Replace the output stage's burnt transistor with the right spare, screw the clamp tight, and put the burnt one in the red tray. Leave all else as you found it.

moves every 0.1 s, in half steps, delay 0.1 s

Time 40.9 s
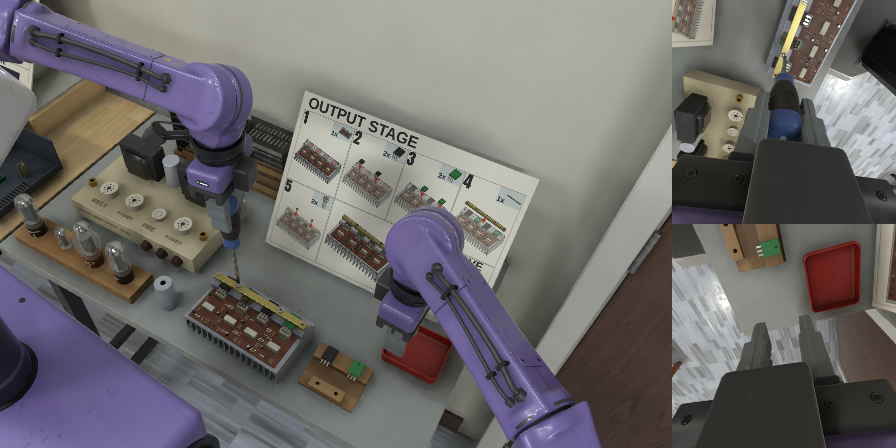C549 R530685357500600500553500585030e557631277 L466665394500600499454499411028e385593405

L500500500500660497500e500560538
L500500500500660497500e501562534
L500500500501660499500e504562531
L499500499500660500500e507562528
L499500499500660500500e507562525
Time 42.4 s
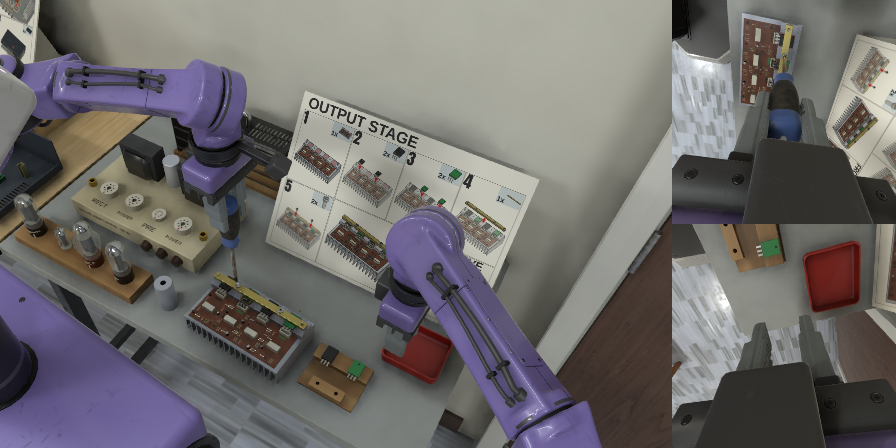C549 R530685357500600500553500585030e557631277 L466665393499600500563501578028e389631419

L500500500500562500500
L500500500500524500500
hold
hold
hold
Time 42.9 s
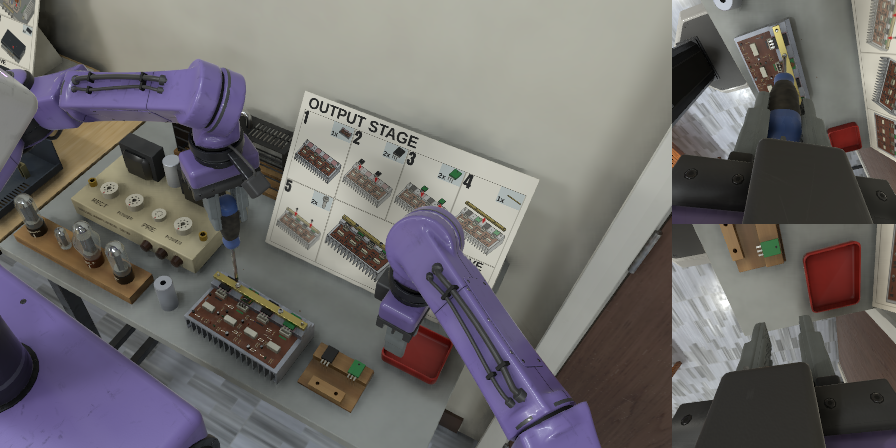C549 R530685357500600500553500585030e557631277 L466665393499600500587501549028e391636419

L501500499
L501504499499500499500
L501510499
L501516499499492499500
L500512500500450500500
L500506500500402500500e489468500
L500504500500366500500e484450499
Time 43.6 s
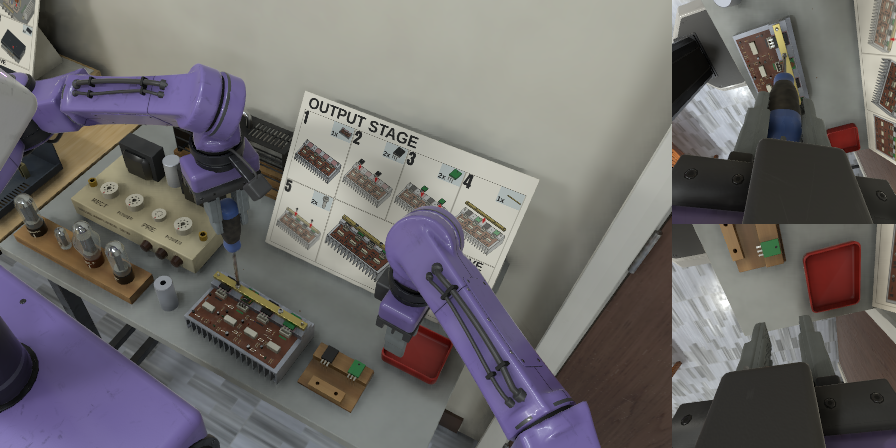C549 R530685357500600500553500585030e557631277 L466667393500600499584501554028e390637419

L500502500500348500500e483442498
L500500500499344501500e486436495
L500500500499342501500e488436492
L500500500499340501500e490436491
L499500499499340501500e492436488
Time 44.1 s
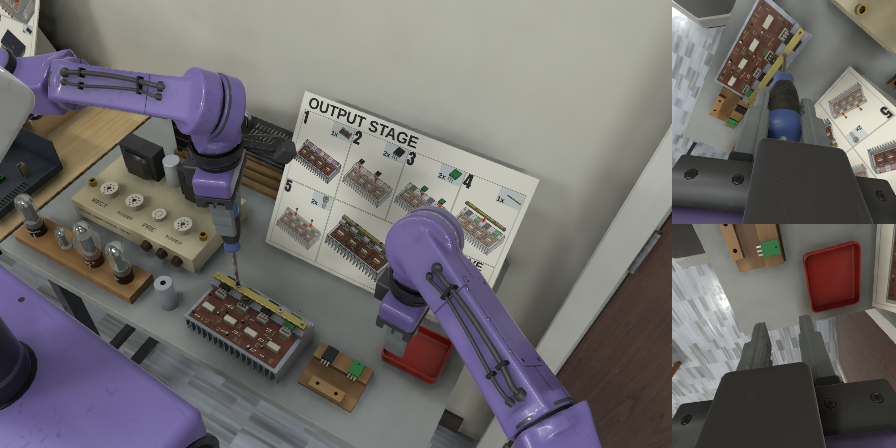C549 R530685357500600500553500585030e557631277 L467667393501600500500500600028e387626419

L499500499499340501500e494436483
L499500499499340501500e495438482
L501500499499340501500e498438479
L501500499497340503500e499438477
L501500499497342503500e499438475
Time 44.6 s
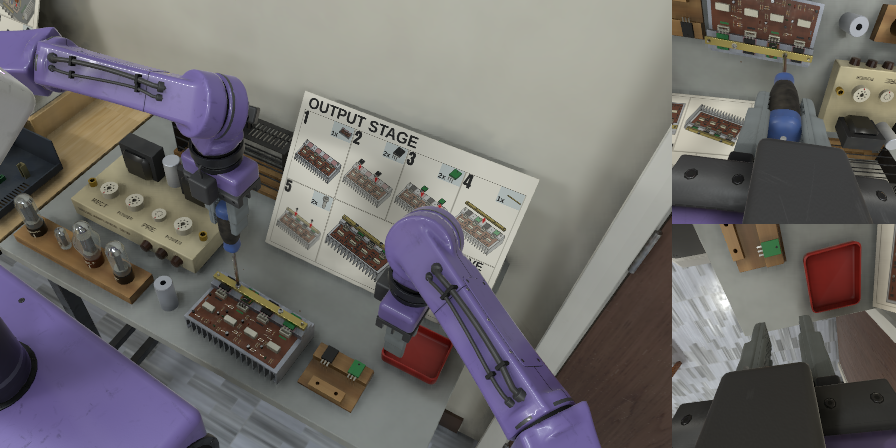C549 R530685357500600500553500585030e557631277 L467667394501600500410500544028e385614416

L500500497497342500500e498440473
L500500497497342500500e497440470
L499500499497340500500e499442469
L500500500497340500500e500442465
L500500500497340500500e503442462
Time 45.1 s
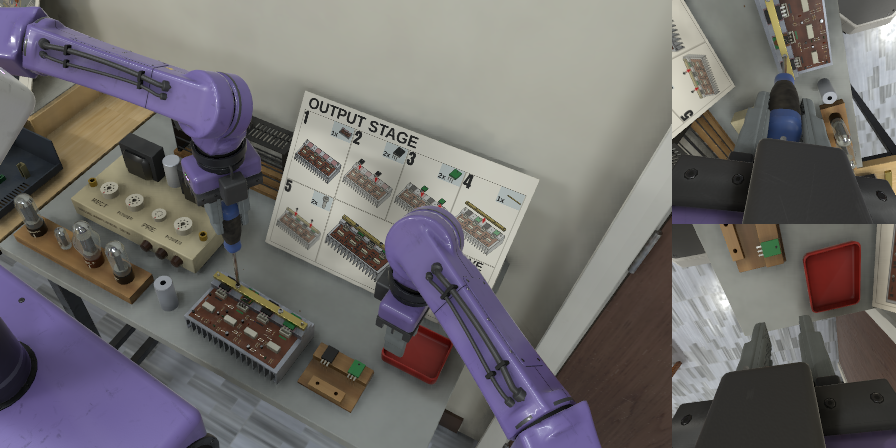C549 R530685357500600500553500585030e557631277 L466667394500600500420500440029e385601410

L500500500500340500500e504442457
L500500500500342500500e505440453
L500500500500342500500e506440449
L500500500500342500500e509440443
L500500500500340500500e514440437
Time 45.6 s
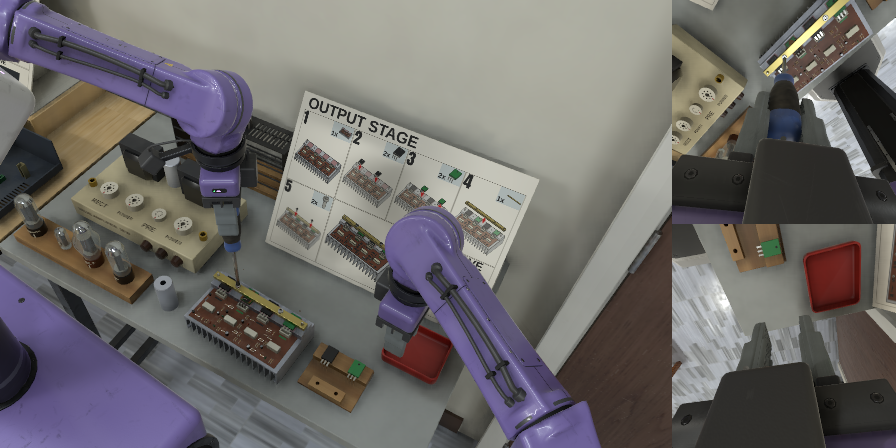C549 R530685357500600500553500585030e557631277 L465667394500600500518500402028e386589402

L500500500500340500500e517442431
L500500500500340500500e521444427
L500500500500342500500e525446420
L500500500500342500500e529450415
L500500500500340500500e535456412
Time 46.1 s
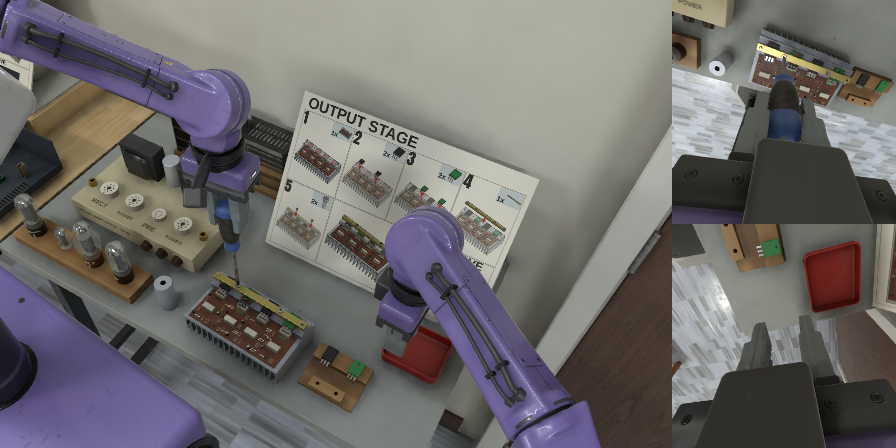C549 R530685357500600500553500585030e557631277 L465667393500600500596500472028e389577388

L500500500501340501500e537462409
L500500500501340501500e540468409
L500500500501342501500e543474406
L500500500501350501500e545482410
L500500500501390501500e534490434
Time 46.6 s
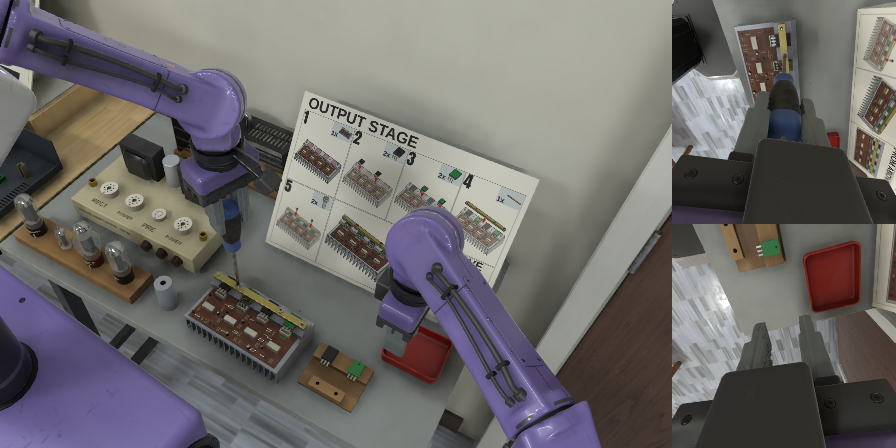C549 R530685357500600500553500585030e557631277 L466667393500600499568501574028e396570370

Le521496462
L500500500501476501500
hold
hold
hold
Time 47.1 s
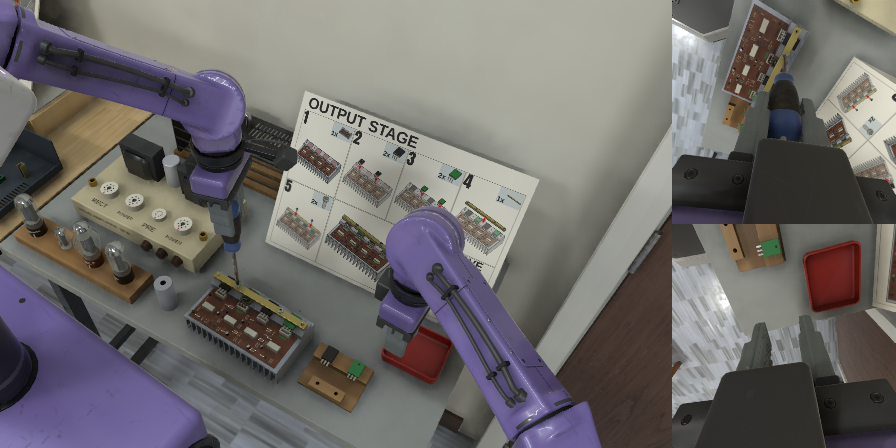C549 R530685357500600500553500585030e557631277 L467667393499600500525501597028e401568362

L499488501
L500480500501508501500
L503478497500550500500
L508484494500596500500e471506552
L510488493499634499500e465514576
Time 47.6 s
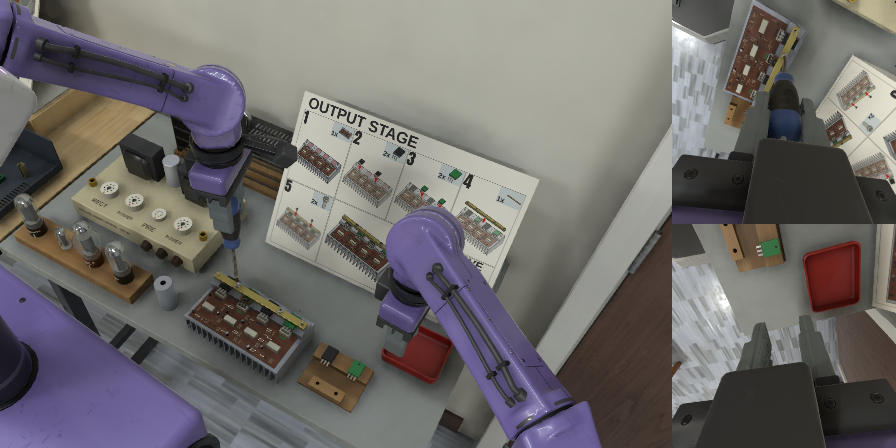C549 R530685357500600500553500585030e557631277 L467664393499600500531500595028e400568362

L514492494499652499500e465522588
L514492494499656499500e470530589
L515494492500658500500e475536589
L515494492500658500500e479542587
L517496491499658499500e485546584
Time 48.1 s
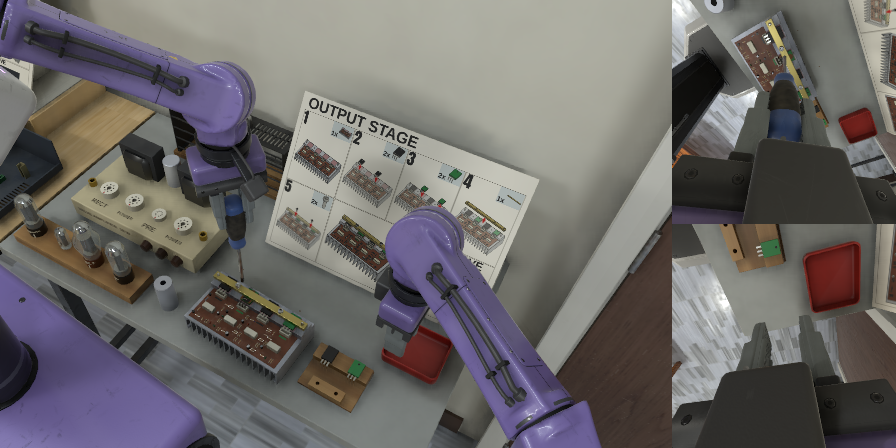C549 R530685357500600500553500585030e557631277 L468663391499600500597501525028e393572378

L515498492499658499500e489550580
L515500492499656499500e494554574
L514500491499656499500e499556569
L515498489499658499500e504558564
L515498489500658497500e508560559
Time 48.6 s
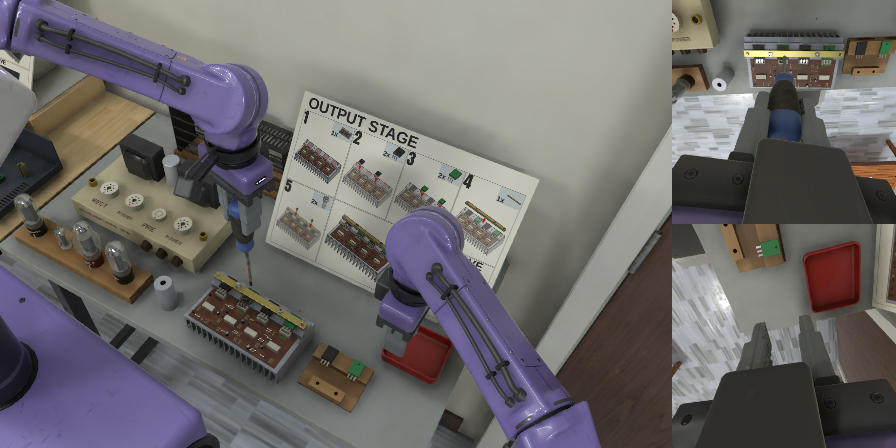C549 R530685357500600500553500585030e557631277 L471662390500600500566500425028e391582394

L515500489501658499500e512562555
L515500489501658499500e515562549
L515500489500658500500e519562545
L515500489499658499500e520562540
L515502489500658500500e521564536
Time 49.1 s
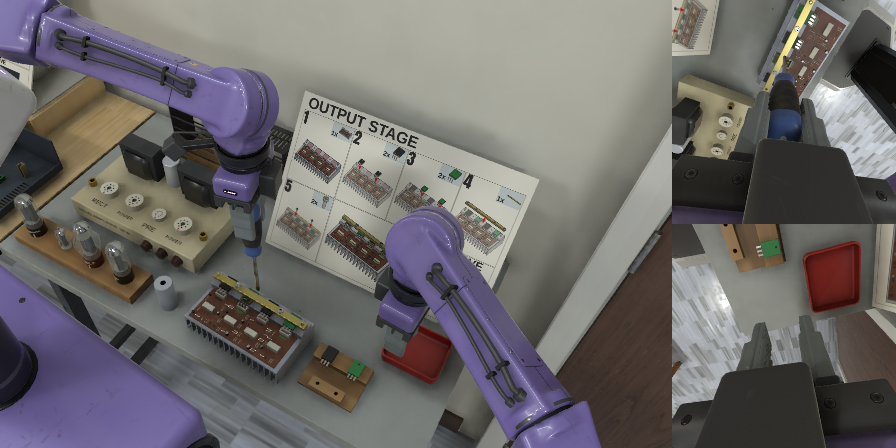C549 R530685357500600500553500585030e557631277 L474662389501600499463500407028e394595405

L515502489499658499500e522564532
L515502489500658500500e525566529
L515500489499658499500e525566526
L515502489499658499500e526566522
L514502491499658499500e526566519
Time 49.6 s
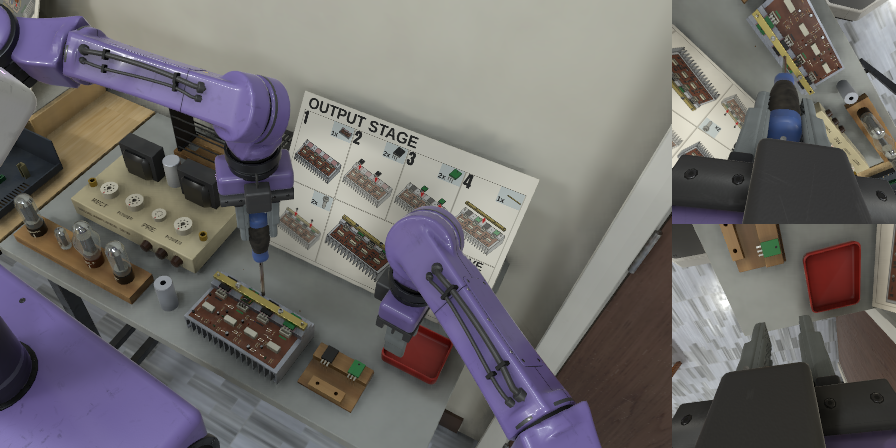C549 R530685357500600500553500585030e557631277 L478662387499600499400499491028e398607411

L514502491501658499500e529568516
L514502491500658497500e529570513
L512504490500658497500e530572509
L514506491499658499500e531572504
L514506491500658500500e533574500
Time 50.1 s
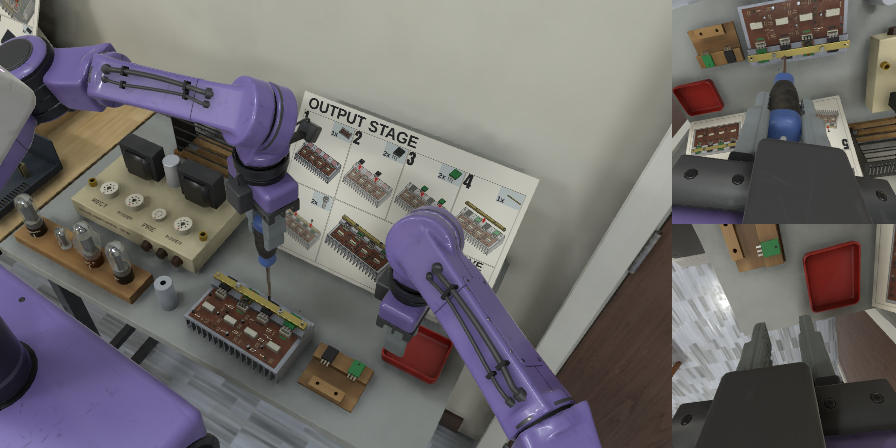C549 R530685357500600500553500585030e557631277 L482663384499600499447500585028e404621415

L512508492500658500500e534572496
L512508490500658500500e534574493
L512508492500658500500e527560492
L512508492499650499500e526554489
L510506495499608499500
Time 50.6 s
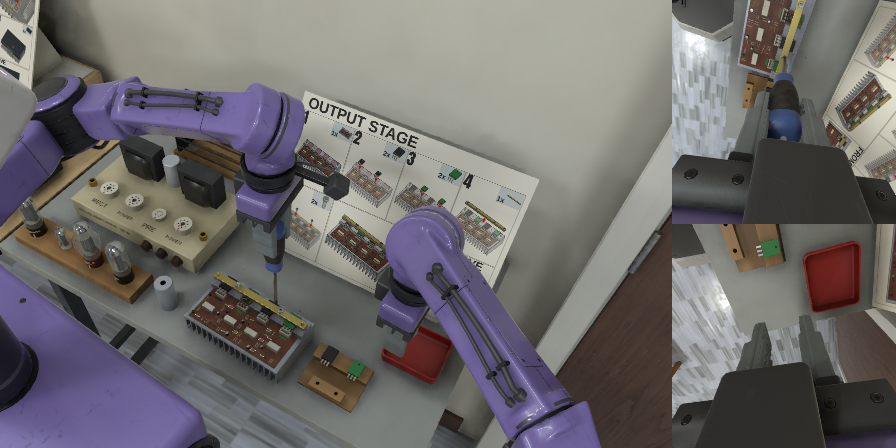C549 R530685357500600500553500585030e557631277 L484664382499600500551501586028e411635414

L506504497500562500500
hold
hold
hold
hold
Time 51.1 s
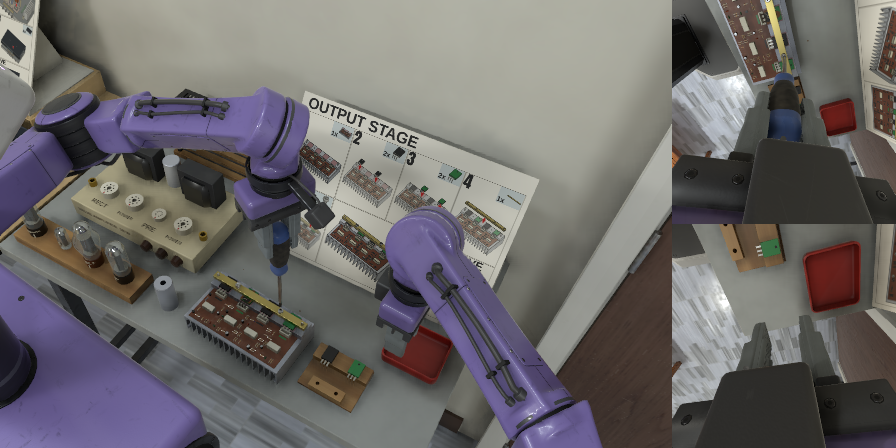C549 R530685357500600500553500585030e557631277 L485665381499600500585501552028e413640413

L499502499499500499500
L499506499
L499514499497500497500
L499518499499490499500
L499514499499450499500
L499508499500402500500
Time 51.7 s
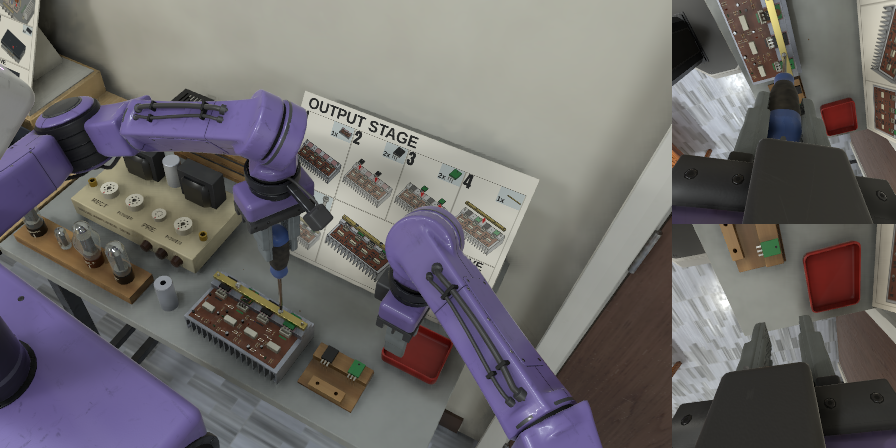C549 R530685357500600500553500585030e557631277 L485667381500600499585500553028e412642413

Re499500501 L499506499500364500500e483446509
L500506500500346503500e483436506
L500504500499340501500e485432502
L500504500499340501500e487428499
Re500502500 L499504499499338501500e488426495
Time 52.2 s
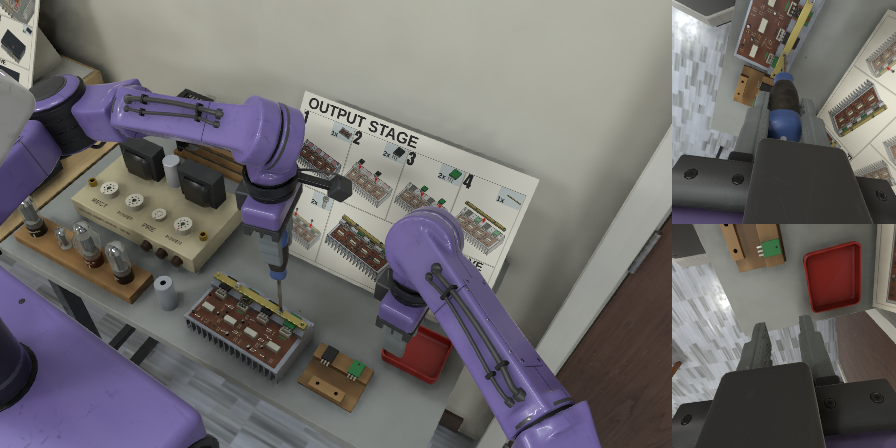C549 R530685357500600500553500585030e556631277 L485667381501600500518500598028e409633414

L499504499497338503500e490426491
L499504499497338503500e491426486
L499504499496340504500e494426483
L500504497496340504500e495428479
L500504497496340504500e498430476
